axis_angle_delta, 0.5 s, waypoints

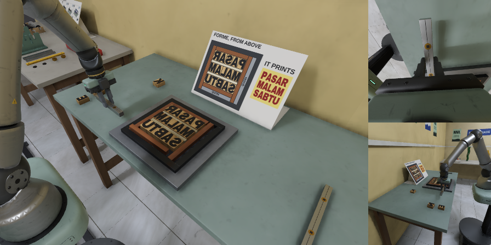R 433 254 70, 1 -17 -99, 100 -2 2, 20. Base. Camera 112 -468 587, 56 51 -66, 67 -74 -1

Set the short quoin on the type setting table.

position: 0.2 2.0 -3.3; rotation: -0.87 -0.49 -0.02 0.3; gripper: 0.9
base: 0.0 0.0 0.0
